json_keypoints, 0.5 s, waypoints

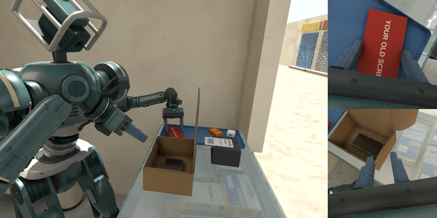R 403 -54 230, 37 65 -67, 87 -50 0, 30. L 265 451 27, 36 -45 -82, -78 -63 0, 73. Base. Camera 710 -472 466, -46 83 -30, 87 49 3
{"right": {"points": [358.4, -131.4, 309.4, 381.5, -41.4, 229.5, 424.6, -66.0, 229.6]}, "left": {"points": [221.3, 504.5, 125.3, 228.7, 421.5, 27.2, 300.7, 480.1, 26.9]}, "base": [0.0, 0.0, 0.000]}

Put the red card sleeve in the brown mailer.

{"right": {"points": [358.4, -131.4, 309.4, 381.5, -41.5, 229.5, 424.6, -66.1, 229.6]}, "left": {"points": [221.5, 503.1, 174.6, 234.3, 422.7, 77.3, 298.0, 475.1, 77.3]}, "base": [-0.2, 0.0, 0.000]}
